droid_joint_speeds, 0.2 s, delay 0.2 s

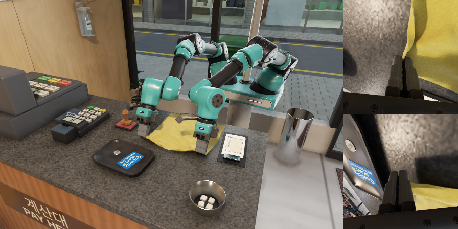R joints -10 70 48 -31 37 106, 932 -129 895, 51 7 -85, -84 -13 -52, 1. L joints -12 68 51 -35 49 -53, 895 119 898, 36 5 -93, -92 -13 -37, 2. Camera 1500 394 1423, -72 -48 -50, -55 83 -1

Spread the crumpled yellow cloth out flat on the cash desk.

[0.01, 0.02, -0.02, 0.01, -0.07, 0.00, 1.00, 0.00, 0.04, -0.05, -0.04, -0.02, 0.01, 1.00]
